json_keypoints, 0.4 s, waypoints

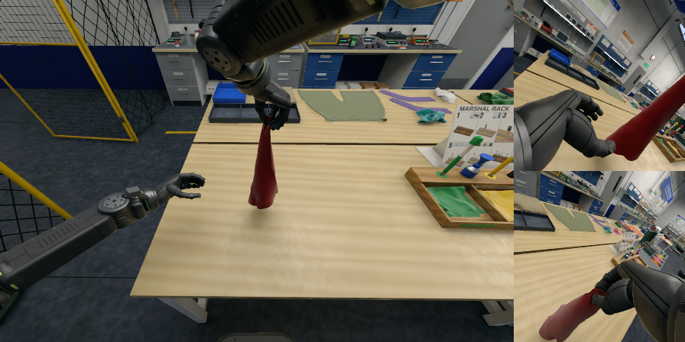R 528 -22 407, 12 8 -99, 46 -89 -2, 0, tips 13 38 102, 17 46 105, 3 47 104, -10 42 102, -23 44 92. L 494 173 208, 0 -98 -21, -100 0 0, 44, tips 12 -11 104, 17 -67 105, 3 -67 105, -11 -68 102, -23 -69 91. Base. Head 0 45. Camera 135 3 637, 71 0 -71, 0 -100 0
{"right": {"points": [513.8, -32.0, 526.1, 523.2, -13.3, 407.5, 532.5, -31.0, 407.1], "thumb": [12.6, 38.0, 102.2], "index": [17.3, 46.3, 105.0], "middle": [3.1, 46.5, 103.9], "ring": [-10.5, 42.3, 102.1], "little": [-23.1, 44.1, 92.1]}, "left": {"points": [493.9, 290.1, 233.3, 461.7, 172.8, 208.2, 525.5, 172.7, 208.3], "thumb": [12.3, -10.8, 104.3], "index": [17.4, -67.1, 105.2], "middle": [3.1, -67.3, 105.2], "ring": [-10.8, -67.9, 102.1], "little": [-22.9, -69.4, 91.4]}, "base": [0.0, 0.0, 0.000], "head": [-0.001, 0.785]}

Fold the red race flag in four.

{"right": {"points": [505.4, -50.6, 523.8, 518.7, -17.3, 408.9, 532.4, -31.8, 408.0], "thumb": [13.6, 43.4, 100.2], "index": [17.5, 41.6, 103.5], "middle": [3.3, 45.5, 103.4], "ring": [-10.4, 42.7, 102.1], "little": [-23.0, 44.5, 92.1]}, "left": {"points": [494.0, 289.5, 233.3, 461.9, 172.3, 208.2, 525.6, 172.1, 208.2], "thumb": [12.4, -10.6, 104.2], "index": [17.4, -67.3, 105.2], "middle": [3.1, -67.4, 105.1], "little": [-22.8, -69.3, 91.3]}, "base": [0.1, 0.1, 0.000]}
